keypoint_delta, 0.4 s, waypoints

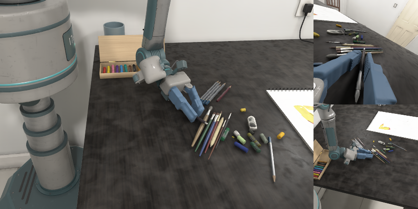R 114 422 559, 50 31 -81, -83 -7 -55, 14. Camera 1190, 2 57 82, 100 -3 0

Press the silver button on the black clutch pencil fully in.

R499501500488500491510502506
